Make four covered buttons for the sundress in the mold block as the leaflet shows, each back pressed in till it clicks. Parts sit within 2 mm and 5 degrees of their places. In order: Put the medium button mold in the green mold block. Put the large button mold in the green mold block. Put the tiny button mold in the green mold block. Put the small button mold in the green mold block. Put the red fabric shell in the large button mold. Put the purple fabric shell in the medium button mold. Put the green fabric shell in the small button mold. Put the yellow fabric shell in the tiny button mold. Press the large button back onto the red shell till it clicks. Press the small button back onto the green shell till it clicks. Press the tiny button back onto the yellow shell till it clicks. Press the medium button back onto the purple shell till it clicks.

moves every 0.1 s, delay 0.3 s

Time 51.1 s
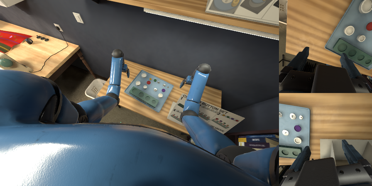C563 R600673348500600500597500475094e571637277 L461673382500600500597500475094e454638306

hold
L506500498501501500500
L515501494501502499500
L522502491502503498500
L525502489503503498500
L527502488503503497500
L530503487503504497500
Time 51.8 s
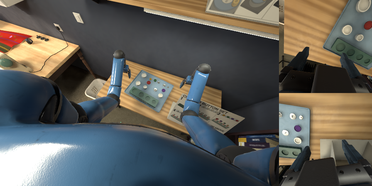C563 R600673348500600500597500475094e571637277 L467673380501600502596499472094e456640304

L533504484502505497500
L534503482502505496500
L533502480503504496500
L533501478503505496500
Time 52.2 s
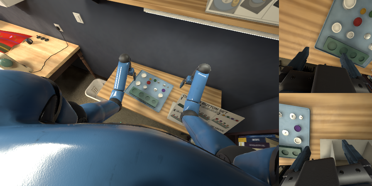C563 R600673348500600500597500475094e571637277 L480675374506600506594497466094e459642297

L533500475503505495500
L533499473502505495500
L532499471502506495500
L530498469502506494500
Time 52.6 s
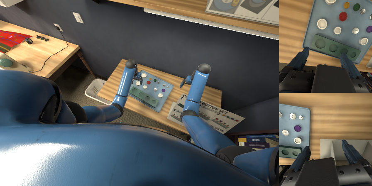C563 R599673348500600500597500475094e571637277 L497675363513599510591492459094e460646289

L528497467501505494500
L527496467501506494500
L526496466501506494500
L523496465501506494500
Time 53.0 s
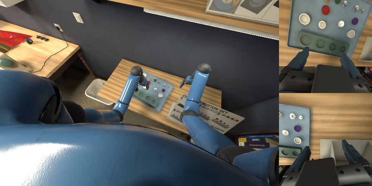C563 R599673348500600500597500475094e571637277 L509674350521597511587487452094e460648279

L521496464501506494500
L519495464500505495500
L517495465499505495500
L515495467499505494500
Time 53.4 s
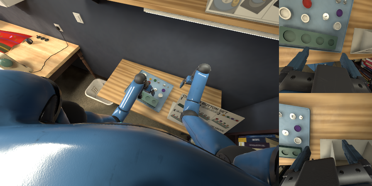C563 R599673348500600500597500475094e571637277 L519673335530595511580481444094e457650270

L513494469500505495500
L511493470499505495500
L509494471499505495500
L507494472499504496500
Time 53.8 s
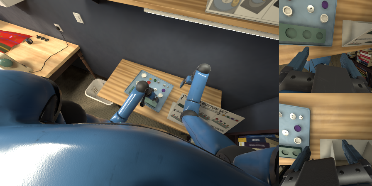C563 R599673348500600500597500475094e571637277 L526670320538592508574475438094e453651264

L505494474499504497500
L504494478499503497500
L503496486499502498500
L501498494
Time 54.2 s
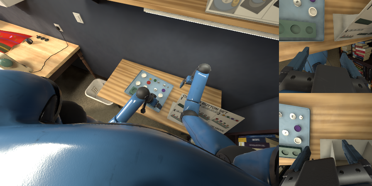C563 R600673348500600500597500475094e571637277 L529668308544590504568470434094e449651259

L500500499
hold
L500500500500500500474
L496502504500499500500
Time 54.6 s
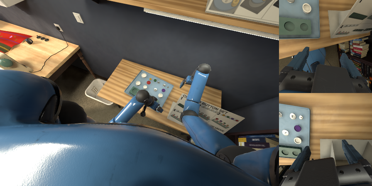C563 R600673348500600500597500475094e571637277 L530667304545589503567468433094e448651258

L491504511501498502500
L486505517501497503500
L483506519501497504500
L480507520501496504500
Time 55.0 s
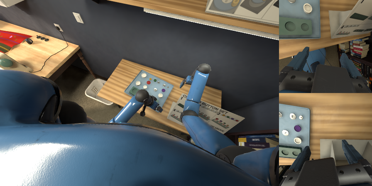C563 R599673348500600500597500475094e571637277 L528668306544590504568469434094e447651258

L478508521502495505500
L475508522502495506500
L472508523501495506500
L470508523500495506500
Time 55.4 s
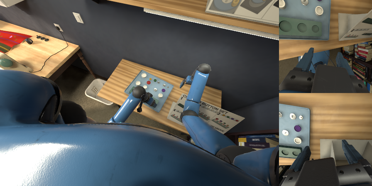C563 R599673348500600500597500475094e571637277 L519671315539592508574475437068e448651258

L469508522500495506500
L467509521501495506500
L466510519500494507500
L465510516499494507500
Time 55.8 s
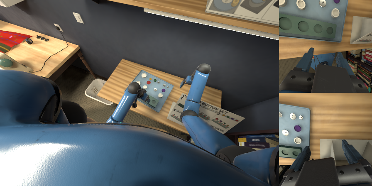C563 R600673348500600500597500475094e571637277 L505675327529595511581482444068e448651259

L464509515499494506500
L463509512499494506500
L462508510498495506500
L462508508497495506500
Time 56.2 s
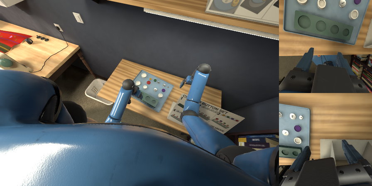C563 R599673348500600500597500475094e571637277 L491679333520597512586488450068e449651259

L463508506497495506500
L464507504497495505500
L465506502497495505500
L467505500497495505500
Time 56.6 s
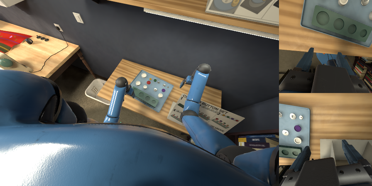C563 R600673348500600500597500475094e571637277 L472683337510599508591494458068e449651259

L469505499497496504500
L472505498497496503500
L474504498497496503500
L477503497497497503500
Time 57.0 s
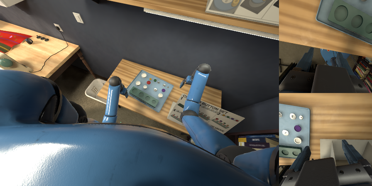C563 R600673348500600500597500475094e571637277 L459685337504600505593497464068e449651259

L480503496498497503500
L487502496499498502500
L495501498
hold
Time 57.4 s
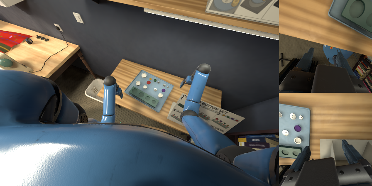C563 R600673348500600500597500475094e571637277 L449687336500600501595500469068e449651259

hold
hold
B502499497
B507497491
B514493482
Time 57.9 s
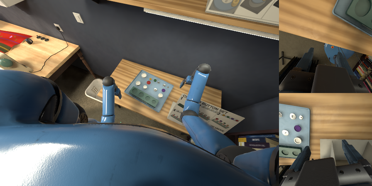C563 R600673348500600500597500475094e571637277 L448687336500600500595500470068e449651259

B521490473
B526487466
B529485462
B531484460
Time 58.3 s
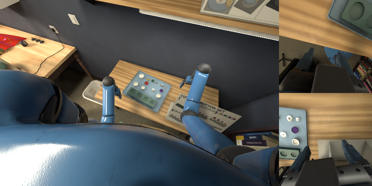C563 R600672348500600500597500475094e571638278 L448687336500600501595500470068e449651258

B531484459
R499498498 B529485461
B526487465
B521489472
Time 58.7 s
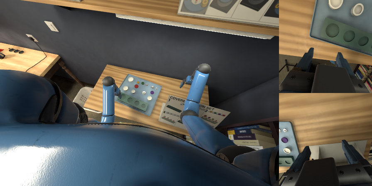C563 R599673348500600500597500475094e571637276 L448687336500600500595500470068e449651258

B516492479
B509496488
hold
hold
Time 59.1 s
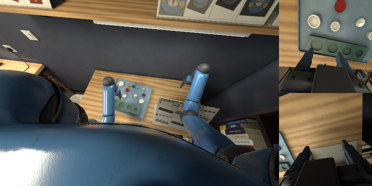C563 R599673348500600500597500475094e570637276 L447687336500600500595501470068e448651258

hold
hold
hold
hold
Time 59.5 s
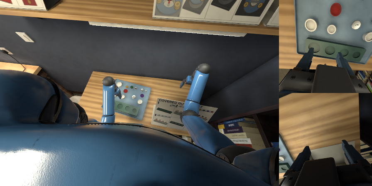C563 R600673348500600500597500475094e572637278 L448687336500600501595500470068e450651259

L498503506
L493506511
L488510515
L486513518
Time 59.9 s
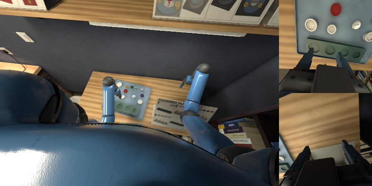C563 R599673348500600500597500475094e571637277 L447688337500600500595500470068e448651259

L486516521
L487519523
L487521522
L486521520
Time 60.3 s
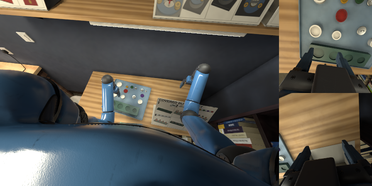C563 R600673348500600500597500475094e571637277 L441695346500600500595500470068e449651267

L487521517
L490521513
L495519508
L498516504
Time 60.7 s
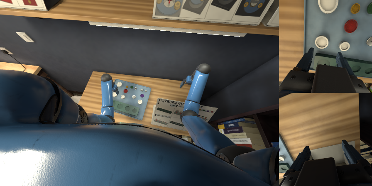C563 R599673348500600500597500475094e571637277 L436703354500600500595500470068e447650275

L499509501
hold
hold
hold
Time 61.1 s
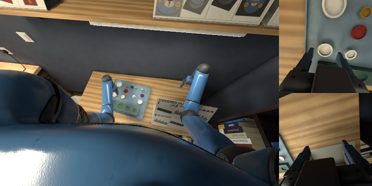C563 R599673348500600500597500475094e571637277 L435710356500600500595500470068e446649277

L500500500
hold
L500502500
L500505499
L500509499
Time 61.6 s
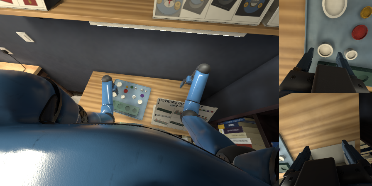C563 R599673348500600500597500475094e571637277 L435711356500600501595500470068e446650277

L499512499
L499512499
L499511499
L500508500
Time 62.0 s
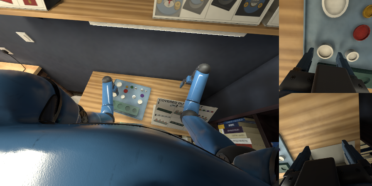C563 R599673348500600500597500475094e571637277 L434715356500600500595500470068e446650277

hold
L500500500
L500499499500500500476
hold
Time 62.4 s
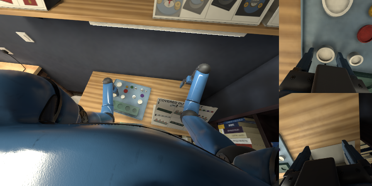C563 R599673348500600500597500475094e571637277 L434718356500600500595500470068e446649277

L500500500
hold
hold
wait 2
L500500500500500500492
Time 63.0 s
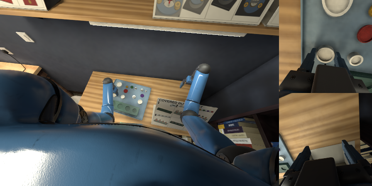C563 R599673348500600500597500475094e571637277 L434718356500600500595500470051e446649277

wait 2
L500492500
L500484499
L501479497
L503478493
L507479486
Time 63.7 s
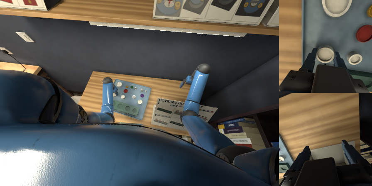C563 R599673348500600500597500475094e571637277 L434714356500600500595500470051e446650277

L511483478
L515489473
L518494470
L518499469
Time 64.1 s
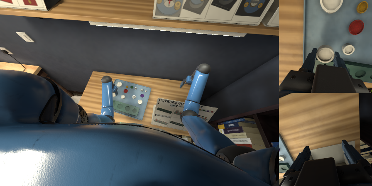C563 R599673348500600500597500475094e571637277 L437706350500600501595501470051e448651270

L517503469
L516505470
L515507471
L514508475
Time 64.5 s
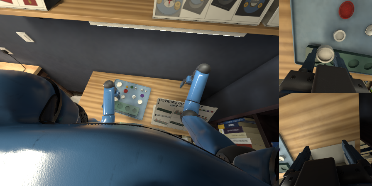C563 R599673348500600500597500475094e571637277 L445705337499600501595501470051e449651257

L512508480
L508510485
L505512491
L502508496
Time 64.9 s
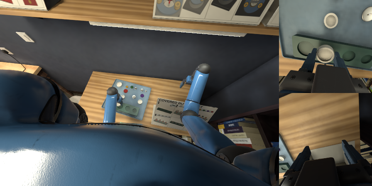C563 R599673348500600500597500475094e571637277 L451708325500600500595501470051e449650245

L500503499
hold
hold
L500500500
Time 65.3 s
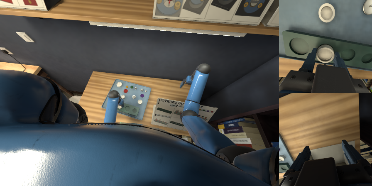C563 R599673348500600500597500475094e571637277 L452712323500600500595500470051e448650243

L501501501
L500502501
L500502501
L500503500
L500503500
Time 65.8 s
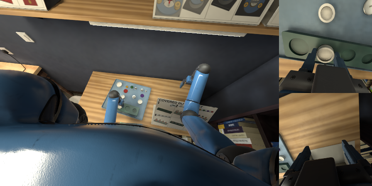C563 R599673348500600500597500475094e571637277 L452712323500600500595500470051e448650243

L500503500
L500503500
L500502500
hold
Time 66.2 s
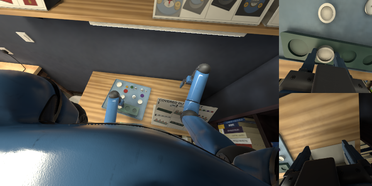C563 R599673348500600500597500475094e571637277 L452714323500600500595500470051e448650244

hold
L500500500
L500501500500500500514
L500501500500500500513
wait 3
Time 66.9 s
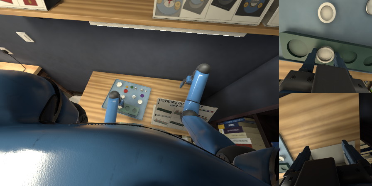C563 R599673348500600500597500475094e571637277 L452714324500600500595500470051e448650244

hold
hold
hold
hold
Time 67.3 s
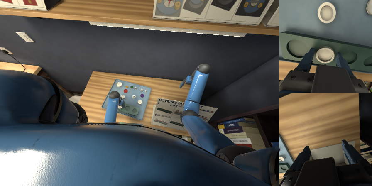C563 R599673348500600500597500475094e571637277 L452715323500600500595500470064e448650244

L500492500
L500485501
L499483506
L498484513500500500510
L497487521
